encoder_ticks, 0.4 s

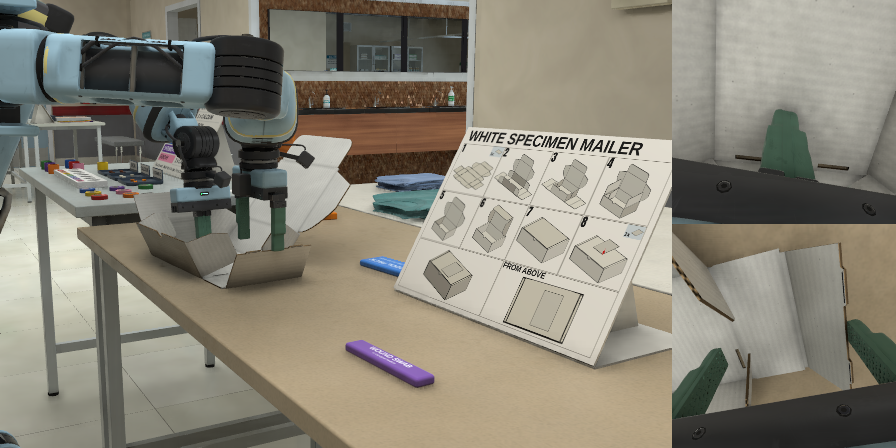R joints 112 43 -100 107 85 -79 64, 476 -196 77, 0 1 -100, 1 -100 -1, 110. L joints 123 17 -126 94 -80 50 -24, 486 62 16, 0 -13 -99, -100 8 -1, 0. Torso joints 425. Base. Camera -138 -1355 331, 54 82 -17, 83 -55 0
3323,2536,916,3265,3015,1144,2776,110,3446,2244,620,3120,1135,2612,1777,0,425,0,0,2048

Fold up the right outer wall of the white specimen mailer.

3318,2523,925,3259,3024,1155,2778,110,3432,2242,616,3110,1133,2604,1770,0,424,0,0,2048
